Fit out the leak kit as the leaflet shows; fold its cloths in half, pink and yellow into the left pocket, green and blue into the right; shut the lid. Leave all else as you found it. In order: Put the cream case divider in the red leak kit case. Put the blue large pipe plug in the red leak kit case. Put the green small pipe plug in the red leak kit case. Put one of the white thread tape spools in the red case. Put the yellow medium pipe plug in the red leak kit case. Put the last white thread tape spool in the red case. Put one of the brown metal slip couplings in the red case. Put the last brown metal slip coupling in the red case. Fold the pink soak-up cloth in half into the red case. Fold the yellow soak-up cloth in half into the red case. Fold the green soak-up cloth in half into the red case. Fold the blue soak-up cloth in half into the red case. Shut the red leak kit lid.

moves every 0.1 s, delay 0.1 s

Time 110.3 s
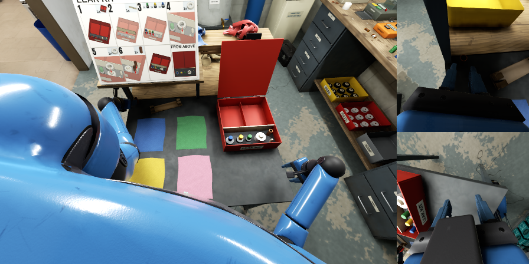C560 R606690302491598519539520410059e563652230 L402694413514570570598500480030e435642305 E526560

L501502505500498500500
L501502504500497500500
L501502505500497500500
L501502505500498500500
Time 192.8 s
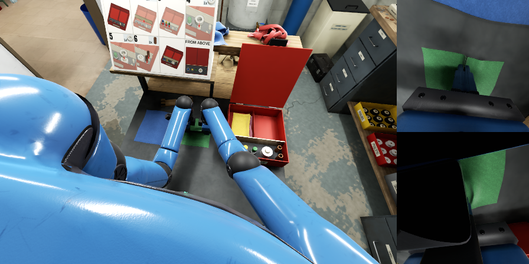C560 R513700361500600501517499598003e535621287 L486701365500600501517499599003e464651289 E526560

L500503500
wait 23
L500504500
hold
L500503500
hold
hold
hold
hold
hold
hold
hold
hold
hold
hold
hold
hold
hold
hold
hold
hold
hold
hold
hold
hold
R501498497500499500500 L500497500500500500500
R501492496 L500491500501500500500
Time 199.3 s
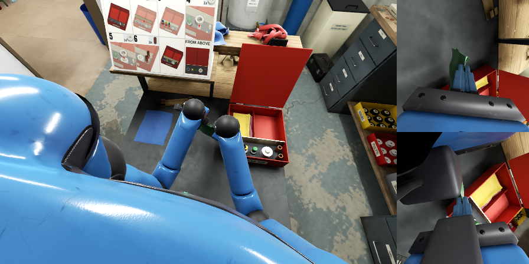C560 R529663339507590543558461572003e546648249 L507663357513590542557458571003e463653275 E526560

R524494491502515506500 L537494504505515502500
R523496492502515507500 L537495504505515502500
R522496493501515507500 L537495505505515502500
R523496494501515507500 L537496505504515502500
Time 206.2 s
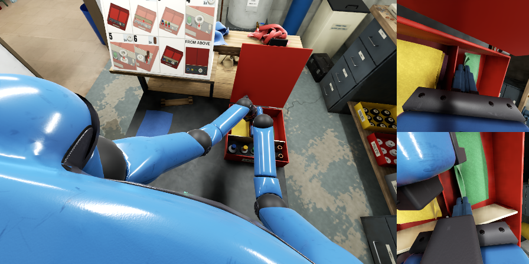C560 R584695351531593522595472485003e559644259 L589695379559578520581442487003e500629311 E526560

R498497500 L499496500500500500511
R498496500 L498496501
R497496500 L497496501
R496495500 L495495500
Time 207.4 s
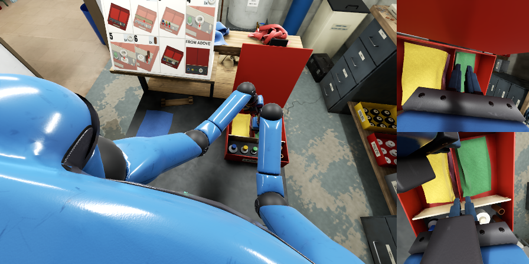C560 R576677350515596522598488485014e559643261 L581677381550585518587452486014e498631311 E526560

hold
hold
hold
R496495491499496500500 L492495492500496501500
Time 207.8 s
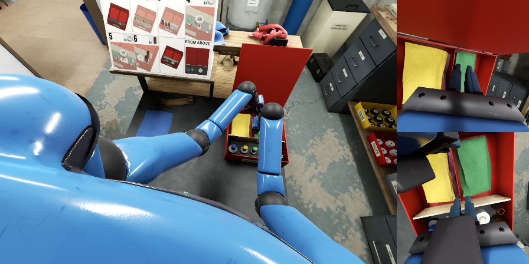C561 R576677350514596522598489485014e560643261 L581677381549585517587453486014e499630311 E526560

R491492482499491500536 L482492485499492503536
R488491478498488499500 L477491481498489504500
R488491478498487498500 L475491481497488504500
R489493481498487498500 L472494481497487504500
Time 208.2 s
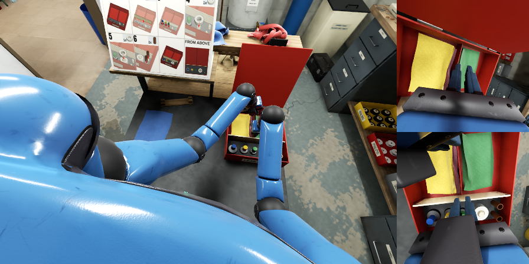C561 R573675344512597522599488497014e558645256 L574675376544587521590456496014e494636306 E526560

R489497483497486497500 L471498483496487504500
R488499486497485497500 L472500484495486503500
R489500489497485497500 L472500484495486503500
R489501489496485496500 L472501484495486503500
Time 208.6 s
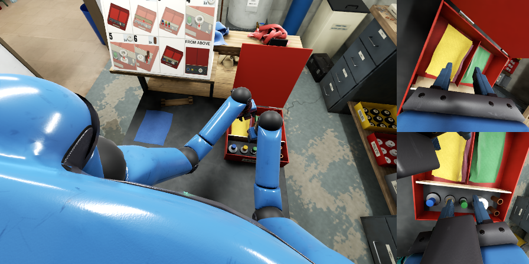C560 R568673336512597521597484519050e557648251 L562673368535591524590460517050e488642299 E526560

R488501490496486496500 L472501484495486503500
R489501492497486495500 L472501485495486502500
R489501494497486495500 L473502487494486502500
R490502497497486495500 L474503488494487501500
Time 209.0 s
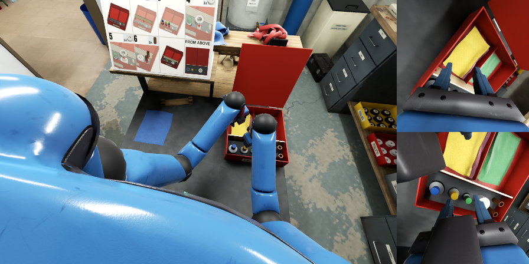C560 R563673332514597519589479541050e555649248 L550673361527593524586465539050e483646293 E526560

R490502499497486494500 L474503490494487500500
R490503501497487493500 L475504492494486500500
R490503503498488494500 L478504494494487500500
R494502502499492496500 L487502497497492500500
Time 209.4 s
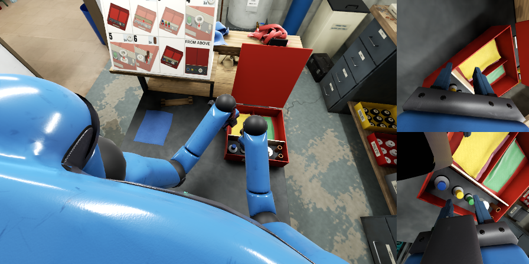C560 R558674331519597518576474559050e553649248 L538675357522595520575470558050e477648289 E526560

L496500499499498500500
hold
L501500500
hold
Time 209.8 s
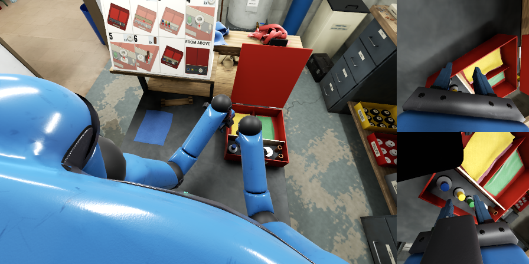C560 R557675332521596518571472565050e552649248 L535675356521596519571472564050e476649288 E526560

hold
B500501503
B500503511
B499506524
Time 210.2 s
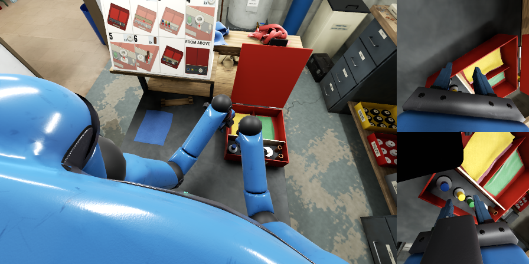C560 R557675332521596518571472565050e552649248 L535675356521596519571472564050e476649288 E526560

B499509536
B499513547
B499515557
B498517564
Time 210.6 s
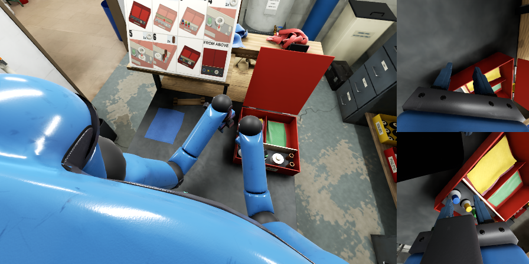C560 R557675332521596519571472565050e551649248 L535675356520596519571472564050e475649289 E526560

B498518570
B497519574
B497518575
B497518573
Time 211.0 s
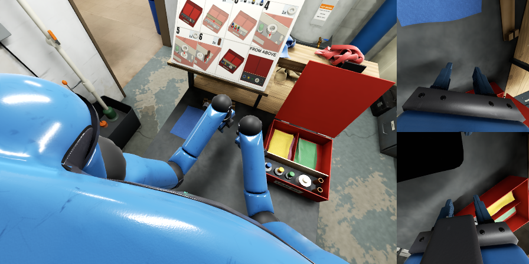C561 R557675332521596518571472565050e552649248 L535675356521596519571472564050e475649288 E526560

B498518570
B498517564
B499514557
B499512548
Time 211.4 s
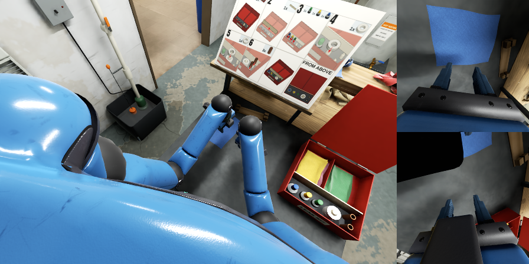C561 R557675332521596518571472565050e552649248 L535675356521596519571472564050e476649288 E526560

B499509537
B499506525
B500503512
hold
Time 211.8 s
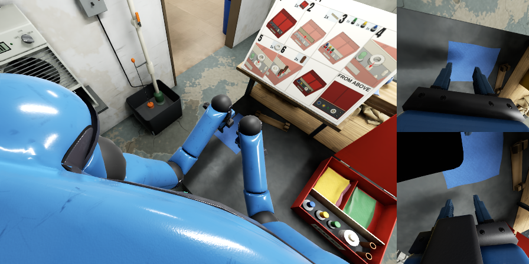C561 R557675332521596518571472565050e553649248 L535675356521596519571472564050e476649288 E526560

hold
hold
hold
hold
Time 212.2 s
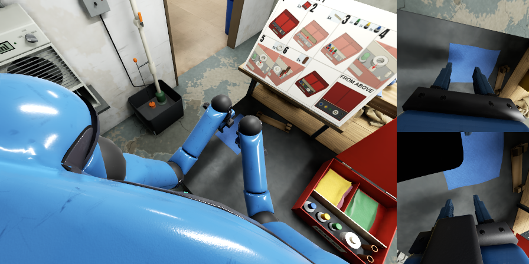C560 R557675332521596518571472565050e552649248 L535675356521596519571472564050e475649288 E526560

R505504506498500502500 L505503506498500502500
R511508513496500505500 L511507513496500505500
R513511516495500506500 L514511516495500506500
R513513517495500506500 L515514515495500506500
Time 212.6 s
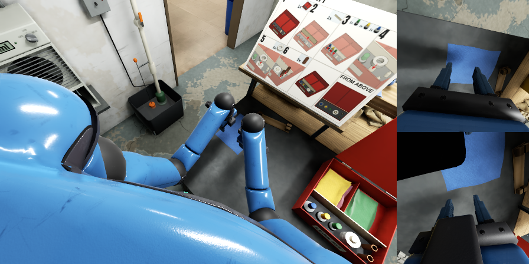C560 R560677335518597515572477566050e554648252 L538677359517597516572476565050e480647293 E526560

R512514517495500505500 L514515514495500505500
R512516516495500505500 L513515514495500505500
R511518516495500506500 L513518514495499505500
R511520517495500506500 L514521513495500506500
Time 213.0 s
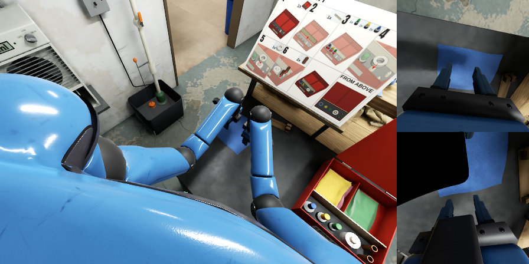C561 R565683342509599507573488567050e556644260 L544684365509599508574488566050e488641301 E526560

R510521515496500505500 L513521512496500505500
R509520512497500504500 L511520510497500503500
R505519508 L507519505498500502500
R501518504 L504517501
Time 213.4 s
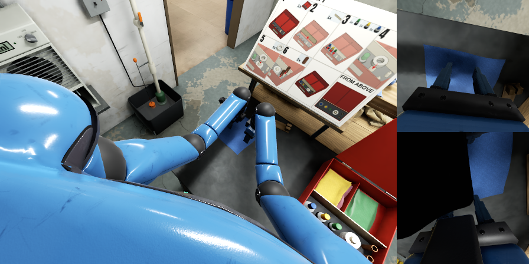C561 R569693348501600500574499567050e560638269 L549693371501600501574499567050e496633310 E526560

R499515501500500500500 L501515499
R500512500 L500512499
R500507500 L500507500
L501502500
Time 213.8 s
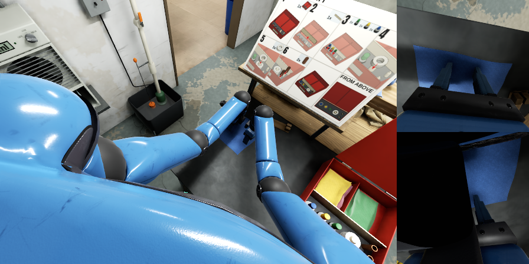C560 R570700350501600499574500568050e561637271 L550700371500600500574500567050e498631312 E526560

R500500500
hold
R500500500
R500501500 L500501500
R500502500 L500502500
R500503500 L500503500
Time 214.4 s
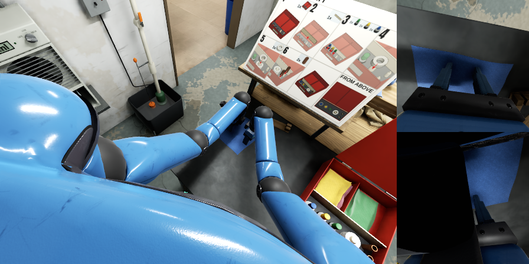C560 R570701350501600500574500568050e561637271 L550701371500600500574499567050e498631312 E526560

R500504500
hold
R500503500500500500493 L500503500500500500493
hold
L500504500
R500503500500500500504
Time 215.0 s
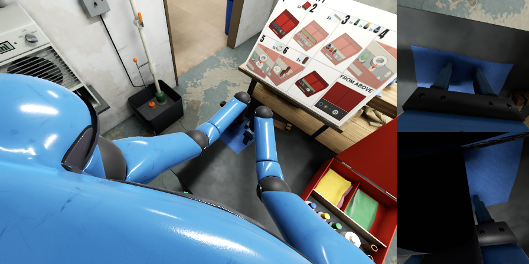C560 R570701350501600500574500568050e561637272 L551701371500600501574499567050e498631312 E526560

L500503500
R500504500
hold
hold
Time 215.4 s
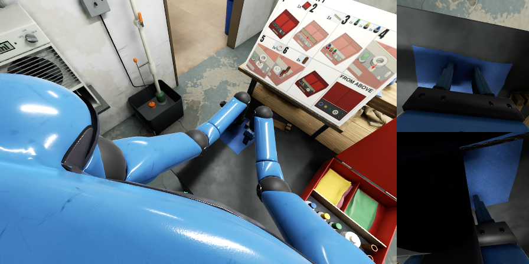C560 R570701350501600500574500568050e561637272 L551701371500600501574499567043e498631312 E526560

R500503500500500500508
L500504500
hold
R501504500500500500514
R501503501500500500493 L500503500500500500492
hold
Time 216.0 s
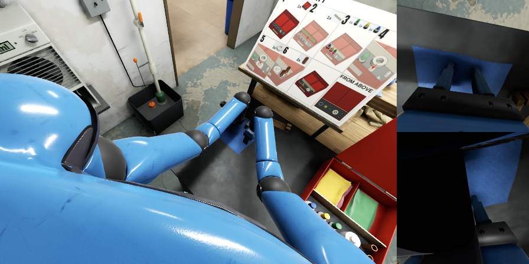C560 R570701350500600500574500568043e561637272 L551701372500600501574499567043e498631312 E526560

R500504500
L500504500
R500503500
hold
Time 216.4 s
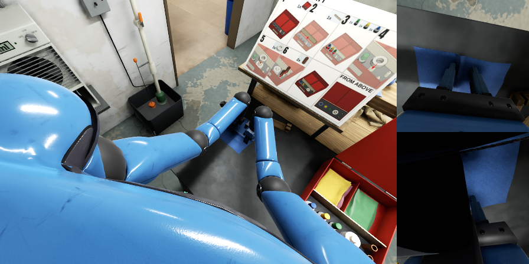C560 R570701350501600500574500568036e561637272 L551701371500600501574499567036e498631312 E526560

R500503500500500500493 L500503500500500500493
R500504500
hold
R501503500
R501503500500500500492 L500504501499500500492
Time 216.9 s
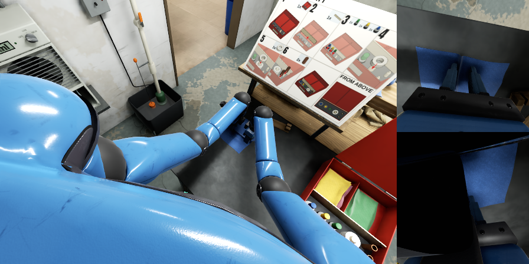C560 R570701350501600500574500568030e561637272 L551701371500600501574499567029e498631312 E526560

hold
hold
R501504500
R501504500500500500493 L500503500500500500493
hold
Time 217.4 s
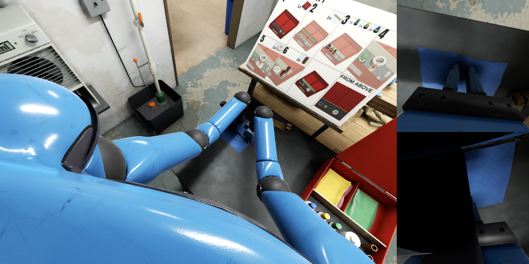C560 R570701350500600500574500568022e561637272 L551701372500600500574500567021e498630313 E526560

R501504500500500500493 L500504500500500500494
hold
R501503500 L500504500500500500495
hold
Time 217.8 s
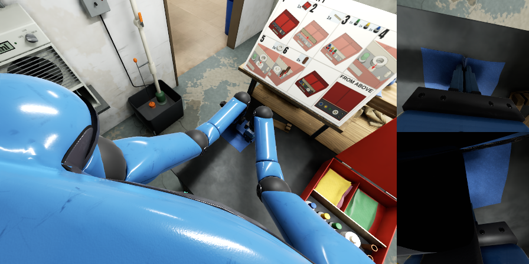C560 R570701350500600500574500568009e561637272 L551701372501600501574499567008e498631312 E526560

R501504500
hold
hold
hold
L500503500
hold
L500504500
R501503500
hold
hold
R501504500
L500503500
hold
L500504500
hold
R501503500
hold
R501504500
hold
hold
L500503500
hold
R501503500 L500504500
hold
hold
R501504500
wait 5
R501503500 L500503500
hold
R501504500 L500504500
hold
hold
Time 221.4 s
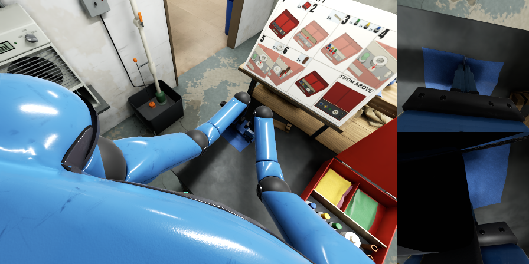C560 R570701350500600500574500568009e561637272 L551701372501600501574499567003e498631312 E526560

hold
R501503500
hold
R501504500
L500503500
hold
hold
L500504500
R501503500
hold
hold
R501504500
hold
hold
L500503500
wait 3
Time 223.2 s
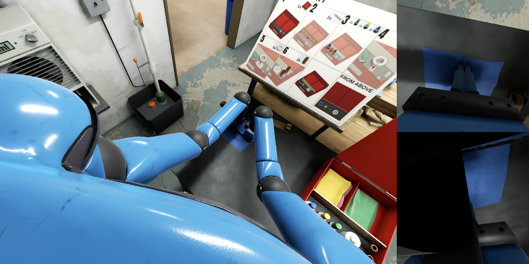C560 R570701350500600500574500568009e561637272 L551701371501600501574499567003e498631312 E526560

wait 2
R501502500 L500502500
R501501499 L500500500
hold
R500501499
hold
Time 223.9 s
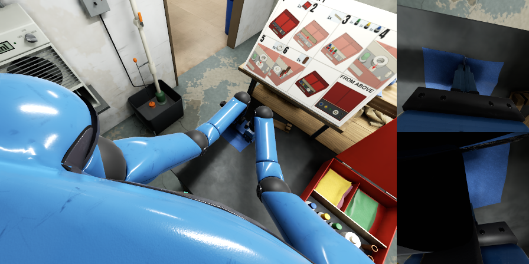C560 R570700350500600500574500568009e561637271 L551701371501600500574499567003e498631311 E526560

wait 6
R501500500
hold
R500500500500500500495
hold
hold
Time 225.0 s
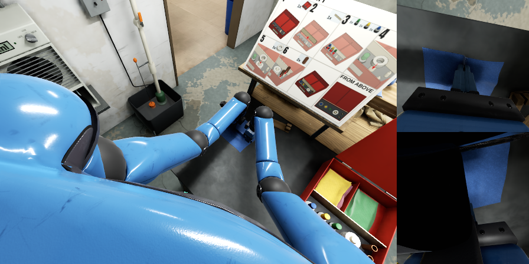C560 R570700350500600500574500568008e561637271 L550701371501600500574499567003e498631312 E526560

hold
hold
hold
R500494498 L500494499
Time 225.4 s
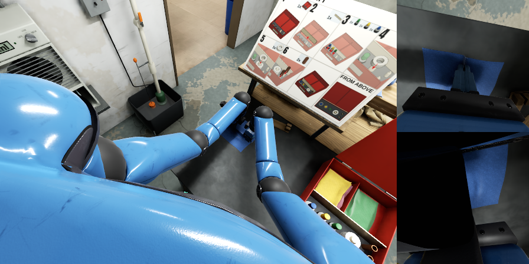C560 R570700350500600500574500568003e561637271 L551701371501600500574499567003e498631312 E526560

R500487498501500499490 L500487498501499500500
R499483498501500498500 L499483497501499499500
R497481496501500498500 L498482496501500498500
R495480495503501497500 L497481495503501497500
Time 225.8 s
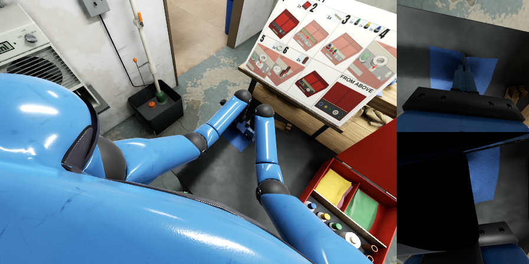C560 R569695349502600501574498568002e560638269 L550695370502600502574498568003e496633310 E526560

R494479494504501496500 L496480494504502497500
R492479492506501496500 L493480492505502496500
R490480489507501495500 L491480490507501494500
R488480486508501494500 L490479487508501494500
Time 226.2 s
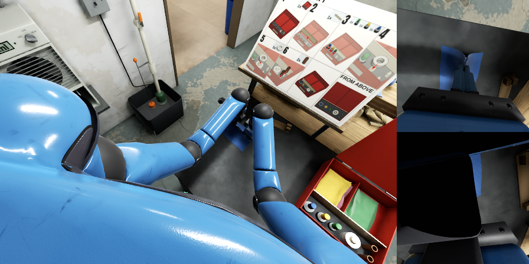C561 R566686346508599509574488566002e558642264 L548686367508599509575488565003e492638304 E526560

R486478485509502495500 L489478485508502494500
R486477484509501496500 L488478484508501494500
R486477484508501496500 L488478484508501495500
R487478485507501497500 L487478485507501496500
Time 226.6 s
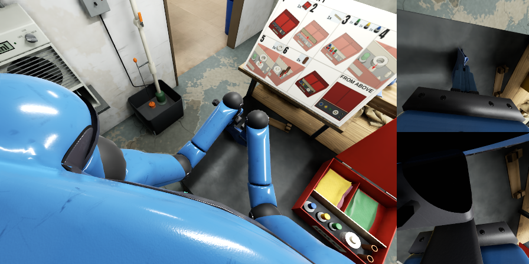C560 R560676339515596522574474562002e554647253 L543676361518596521574473562003e483646294 E526560

R487479485507500498500 L486479486507500497500
R485480484507500498500 L486481486507500497500
R485482483506500498500 L487482485507500497500
R485483484506499499500 L487483485506500498500
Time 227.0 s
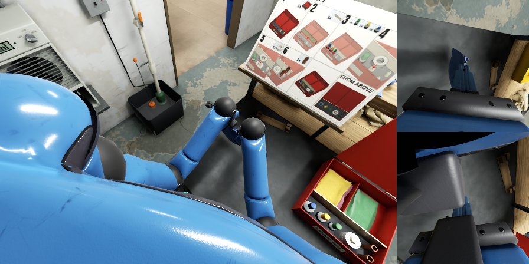C560 R554667332519593532573465558002e552650245 L537667354523592531573463558003e476650286 E526560

R486485485506499500500 L487484485506500498500
R487486485505499501500 L488485486506500499500
R488487486504499501500 L490486487505499499500
R493492492503500500500 L494492492
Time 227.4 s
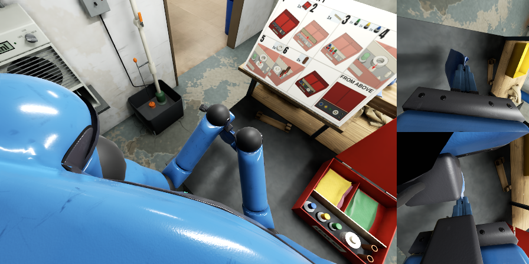C560 R548660325518590540572460556002e551651238 L531660348525588540572456554003e470652278 E526560

R498498497
L500500501500500500500
hold
hold
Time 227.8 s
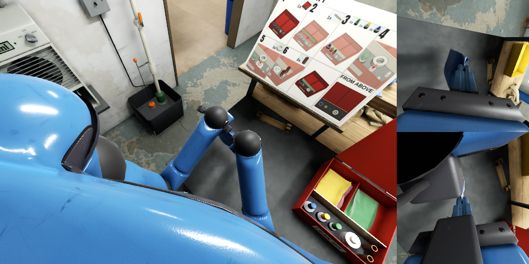C560 R547659324518589542572459555002e551652236 L530659346525588541571455554003e468652277 E526560

hold
hold
hold
hold
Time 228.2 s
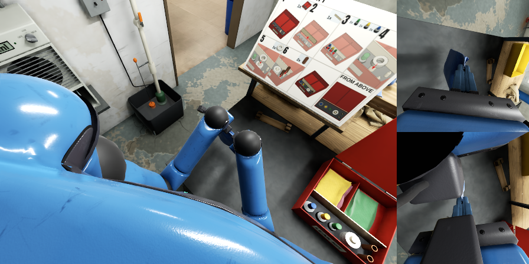C560 R547659324518589542572459555002e551652236 L530659347525588541571455554003e468652277 E526560

hold
hold
B500499497
B500497489
B501494476
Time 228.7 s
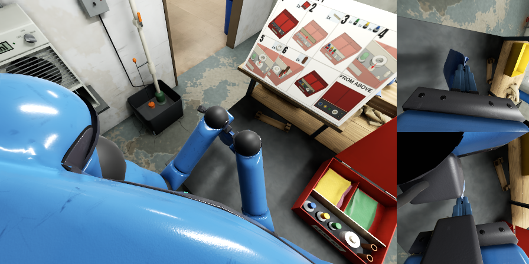C561 R547659324518589542572459555002e551652236 L531659346525588541571455554003e468652276 E526560

B501490463
L502500499 B501487452
B501485443
B501483436
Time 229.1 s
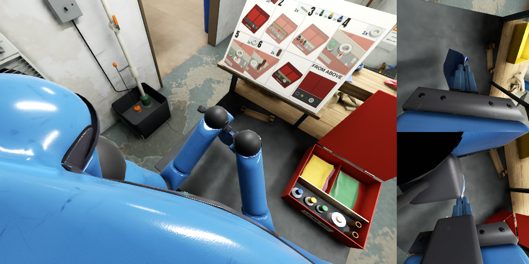C561 R547659324518589542572459556002e550652237 L530659346525588541571455554003e467652276 E526560

B500481430
B500481427
B501481426
B501481426
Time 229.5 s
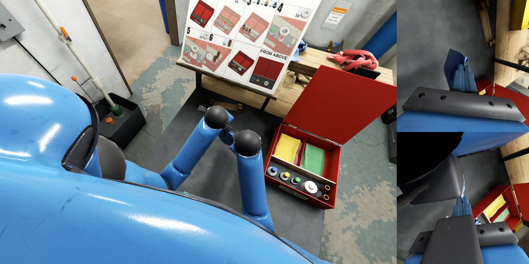C560 R547659324518589542572459556002e550652238 L530659346525588541571455554003e466652276 E526560

B500481430
B500483437
B501486445
B501489454
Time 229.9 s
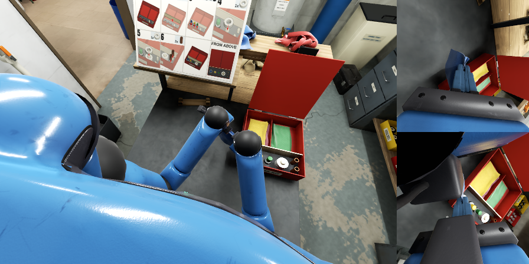C560 R546659324518589542572459556002e549652237 L530659346525588541571455554003e466652276 E526560

B501491465
B501494478
B500498490
hold
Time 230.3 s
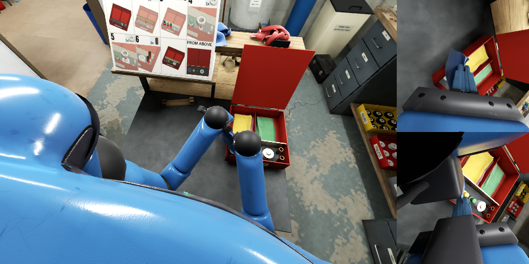C560 R546659324518589542572459556002e551652236 L530659346525588541571455554003e467652277 E526560

hold
hold
hold
hold
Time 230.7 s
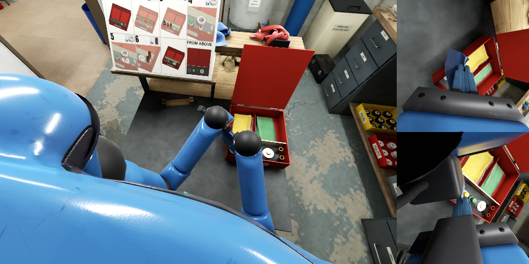C560 R547659324518589542572459556002e552652236 L530659346525588541571454554003e469652277 E526560

hold
hold
hold
hold
